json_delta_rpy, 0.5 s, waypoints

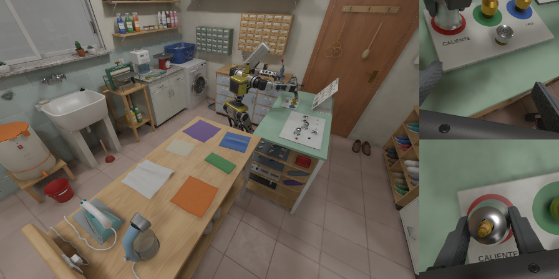R 594 -311 905, 18 -37 -91, -90 -45 0, 46. L 519 -142 952, -11 -77 -63, -99 14 0, 110. Base. Camera -1332 -1322 1797, 44 64 -63, 83 -56 1

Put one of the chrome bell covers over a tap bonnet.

{"right": {"position": {"x": 0.0, "y": 0.0, "z": -10.0}, "rotation": {"roll": 0.1, "pitch": -0.1, "yaw": -0.5}, "grip": 0.35}, "left": {"position": {"x": -0.3, "y": 0.5, "z": 0.9}}}
